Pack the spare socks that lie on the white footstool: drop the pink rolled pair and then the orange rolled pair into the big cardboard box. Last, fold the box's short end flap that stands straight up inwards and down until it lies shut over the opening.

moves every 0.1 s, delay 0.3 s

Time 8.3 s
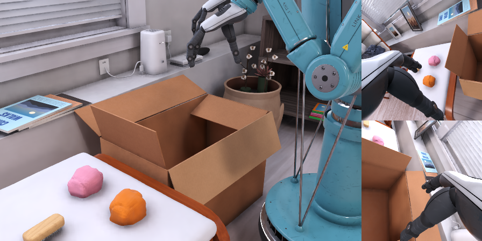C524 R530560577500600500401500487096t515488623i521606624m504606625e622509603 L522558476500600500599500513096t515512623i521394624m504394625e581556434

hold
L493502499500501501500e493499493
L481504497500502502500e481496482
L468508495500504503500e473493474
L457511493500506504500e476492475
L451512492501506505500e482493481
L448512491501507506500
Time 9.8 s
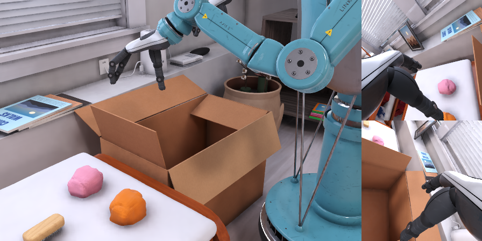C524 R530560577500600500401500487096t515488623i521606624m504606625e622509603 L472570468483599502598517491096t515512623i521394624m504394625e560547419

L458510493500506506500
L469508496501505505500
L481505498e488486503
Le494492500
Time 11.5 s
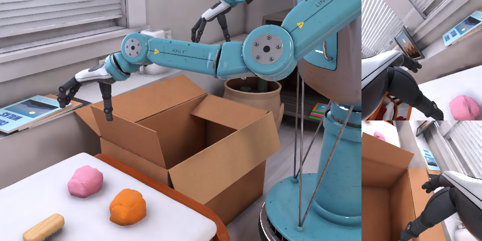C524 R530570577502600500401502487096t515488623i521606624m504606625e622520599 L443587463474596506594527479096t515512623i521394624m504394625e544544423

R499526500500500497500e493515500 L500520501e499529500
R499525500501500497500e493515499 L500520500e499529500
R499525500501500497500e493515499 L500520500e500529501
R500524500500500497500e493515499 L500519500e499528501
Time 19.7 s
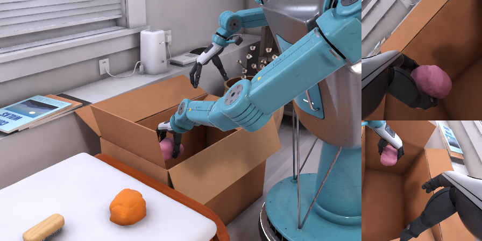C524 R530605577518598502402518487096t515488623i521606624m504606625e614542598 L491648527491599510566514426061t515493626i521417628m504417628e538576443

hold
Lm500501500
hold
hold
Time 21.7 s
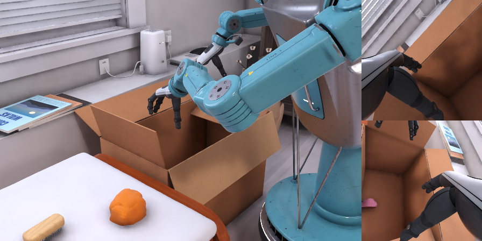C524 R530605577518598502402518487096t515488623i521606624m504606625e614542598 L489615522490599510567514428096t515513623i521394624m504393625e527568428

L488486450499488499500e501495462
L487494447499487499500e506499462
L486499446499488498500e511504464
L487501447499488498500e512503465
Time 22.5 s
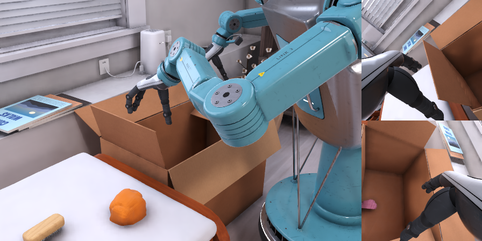C524 R530605577518598502402518487096t515488623i521606624m504606625e614542598 L480599482492599506586510451096t515513623i521394624m504393625e525562397

L488518451499493499500
L489522453499495499500
L490524458500497500500
L493523468
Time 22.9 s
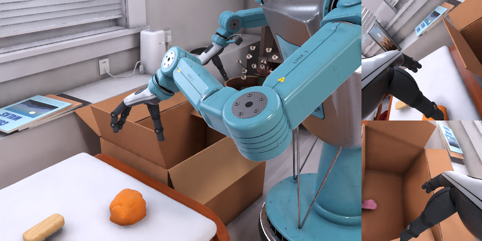C524 R530605577518598502402518487096t515488623i521606624m504606625e614542598 L474602459493600503593508465096t515513623i521394624m504393625e532560383

L495517478
L497509489
hold
L500500500
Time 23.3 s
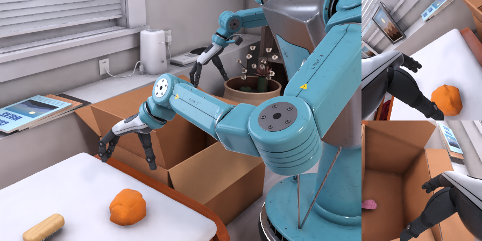C524 R530605577518598502402518487096t515488623i521606624m504606625e614542598 L470610443493600503595507470096t515513623i521394624m504393625e540561373

hold
L500502500
L500511501
L499523502
L498536502e501512510
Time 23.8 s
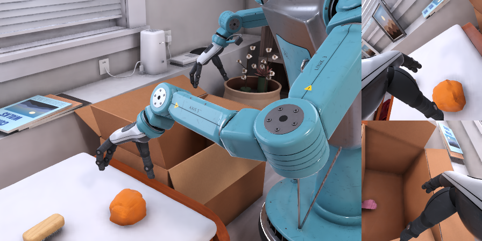C524 R530605577518598502402518487096t515488623i521606624m504606625e614542598 L469614438493600503595508470096t515513623i521394624m504393625e542561372

L497543502e501514513
L498541502
L498534501t500497501i500506501m500503500
L498527501t500492502i500512502m500509500
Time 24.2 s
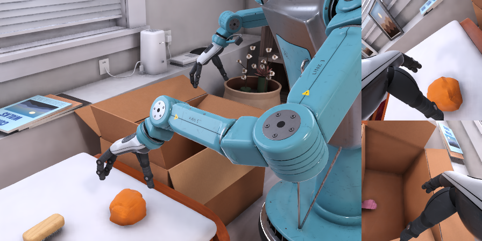C524 R530605577518598502402518487096t515488623i521606624m504606625e614542598 L469623439493600502595507470096t515513623i521394624m504393625e542564375

L499522501t500489501i500515501m500512500
L500512500t500488501i500512500m500512500
L500504500t500489500i500510500m500512500
Lt500489500i500511500m500512500
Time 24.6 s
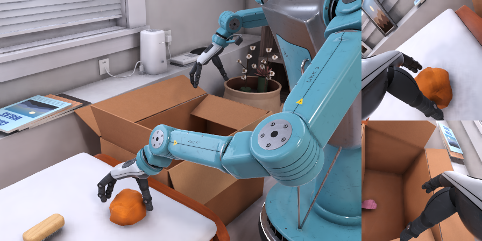C524 R530605577518598502402518487096t515488623i521606624m504606625e614542598 L468638440493600503595507470096t515510624i521400625m504397625e543570381

Lt500489500i500512500m500512500
Lt500501500i500511500m500512500
Li500498500m500512500
Lm500513500
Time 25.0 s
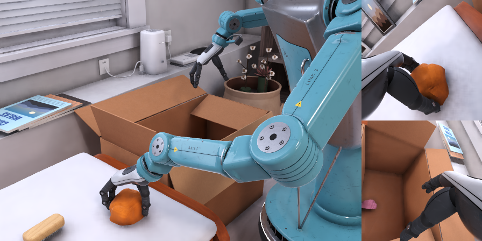C524 R530605577518598502402518487096t515488623i521606624m504606625e614542598 L468642440493600503595508470072t515498624i521412626m504411626e543572382

Li500500499m500507499
Lt500492501i500506500m500501499
Lt500486501i500510500m500502498
Lt500482501i500510500m500504498
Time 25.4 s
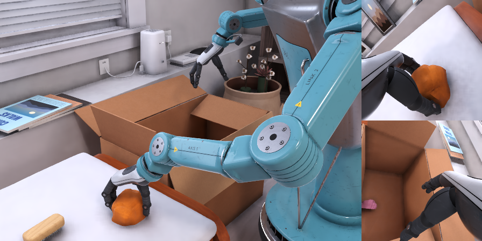C524 R530605577518598502402518487096t515488623i521606624m504606625e614542598 L468642440493600503595508470070t516502624i521414626m504421626e543572382

Li500509499
Lt500486500i500508499m500506499
Lt500487500i500508499m500506499
Lt500487499i500508499m500507499
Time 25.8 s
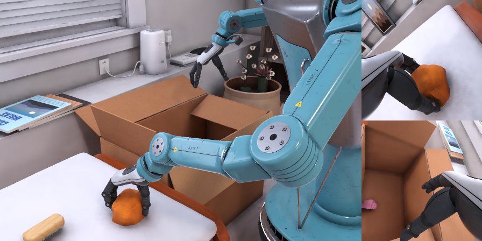C524 R530605577518598502402518487096t515488623i521606624m504606625e614542598 L468642440493600503595508470063t516498625i521419626m504421625e543572382

Lt500487499i500508499m500507499
L500497500t500487499i500509499m500507499
L500489500t500487499i500509499m500508499
L500478500t500487499i500510499m500508499
L499467501t500486499m500508499e494486489
L499459501i500509499m500508499e492482487
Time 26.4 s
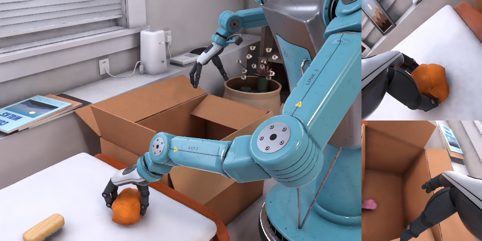C524 R530605577518598502402518487096t515488623i521606624m504606625e614542598 L468641440493600503595508470053t516491624i521423625m504424625e543572382

L500454501t500486499i500509499
L501453503t500486499i500509499m500508498
L502454508500502499500t500485499i499509499
L503455513500504500500m500508498
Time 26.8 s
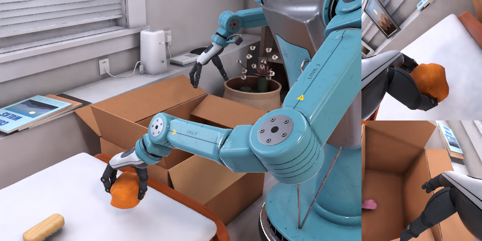C524 R530605577518598502402518487096t515488623i521606624m504606625e614542598 L468628440493600503595508470048t516490624i521426625m504427626e541566377

L504458517500506500500t500485499i500509498e488482500
L505463518500506500500i500509498e487483502
L503472514500504500500m500507498
L502482510500503500500
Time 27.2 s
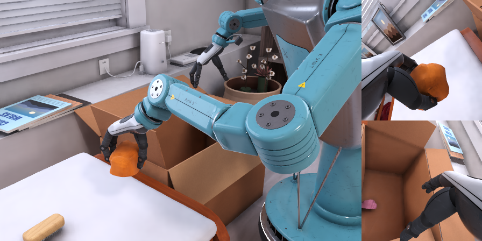C524 R530605577518598502402518487096t515488623i521606624m504606625e614542598 L468608443493600503594508467045t516489624i521428625m504429625e538559374

L501491505t500485498
L501497502
Li500509498m501507498
Lm501508498
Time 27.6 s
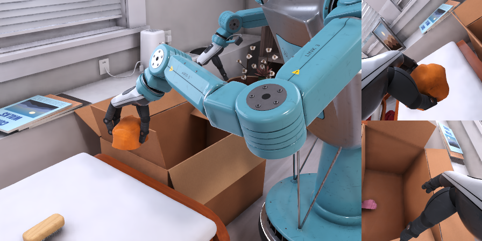C524 R530605577518598502402518487096t515488623i521606624m504606625e613542598 L470595449492600503592508461044t516488624i521429625m504430625e534554375

L500499502t500486499
L503494511
L506487523500501500500
L509483536501502500500
L512482546501503501500i500509498
